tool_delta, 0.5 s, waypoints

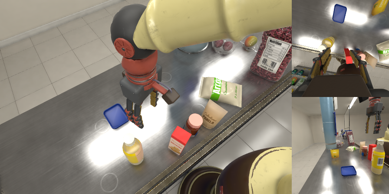R -18 444 231, 1 100 1, 62 -1 78, 70. Camera 762, -3 84 54, 100 4 0

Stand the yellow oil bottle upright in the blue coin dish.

R501424518502500505500
